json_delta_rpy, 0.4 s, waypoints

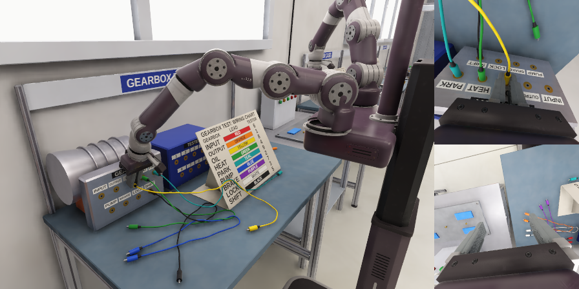R 331 -420 1178, 0 0 -100, 0 100 0, 94. L 563 518 988, 41 0 -91, 1 100 0, 12. Base. Camera -157 966 1431, 58 -73 -36, -78 -62 0

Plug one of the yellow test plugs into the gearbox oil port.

{"right": {"position": {"x": 0.9, "y": -0.6, "z": -0.4}}, "left": {"position": {"x": -3.2, "y": 0.6, "z": 0.8}, "rotation": {"roll": 0.0, "pitch": -0.2, "yaw": 0.0}, "grip": 0.29}, "base": {"forward": 0.2, "left": 0.0, "turn_left": 0.0}}
